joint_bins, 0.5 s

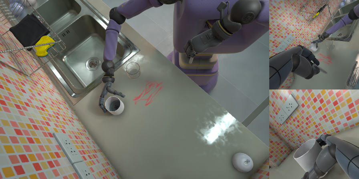R joints -6 60 6 91 120 -8 20, 542 -513 60, 71 66 -26, 68 -73 1, 83, tips 17 -19 100, 26 99 102, 7 99 102. L joints 121 1 -85 95 95 -60 32, 378 -160 278, 0 -1 -100, -37 93 -1, 2, tips 17 -31 105, 26 -48 106, 7 -48 106. Torso joints 299. Camera 725 -290 846, -31 -15 -94, -7 99 -13

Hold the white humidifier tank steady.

128 128 129 127 128 127 128 255 128 128 128 128 128 128 128 128 128 128 128 128 128 128 128 128 0 128 128 128 128 128 128 128 128 128 128
